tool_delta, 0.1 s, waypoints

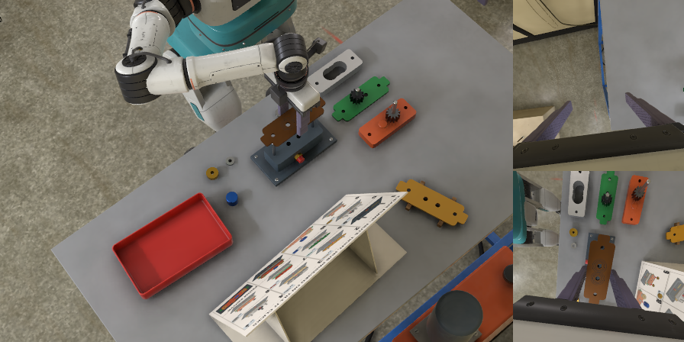R -3 1493 848, 0 100 0, 62 0 -79, 56. L 511 1504 1215, 0 100 0, -76 0 -65, 128. Base. Camera 2562, -5 90 43, 100 6 0

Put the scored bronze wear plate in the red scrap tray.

R496501491500500499490 L500500500 B500500500
